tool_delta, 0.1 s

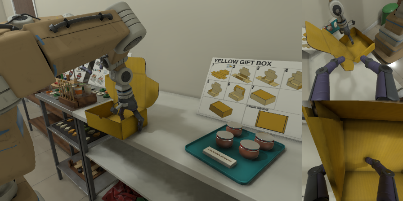R -91 361 706, 10 98 19, -81 -3 59, 64, tips 0 -41 146, 0 40 146. L -273 144 881, 48 68 -56, -88 36 -32, 38, tips 0 28 146, 0 -27 146. Base. Camera 1178, -1 33 94, 100 3 0

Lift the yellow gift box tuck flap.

R504499510504501500508t500501499i500508503 L504486490511511487501t500500500i500500500 B500500500
